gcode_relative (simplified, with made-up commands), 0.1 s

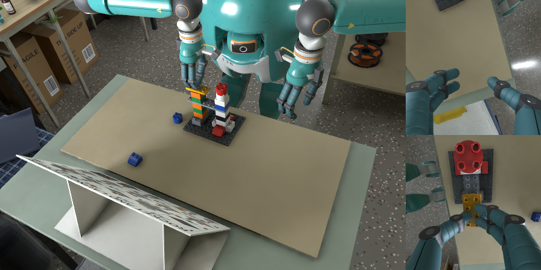R 388 -48 168, 0 0 -100, 99 -11 0, 4, tips 0 -11 145, 12 10 147, -12 10 147. L 435 248 202, 0 0 -100, -87 50 0, 43, tips 0 31 145, 12 -29 147, -12 -29 147. Base. Camera 1056 305 784, -59 -31 -75, -38 92 -8

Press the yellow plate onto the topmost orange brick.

T1 G91 G1 X0.1 Y0.0 Z-3.1 A0.0 B0.0 C0.0 S3.9
T2 G91 G1 X0.0 Y0.0 Z0.0 A0.0 B0.0 C0.0 S43.3
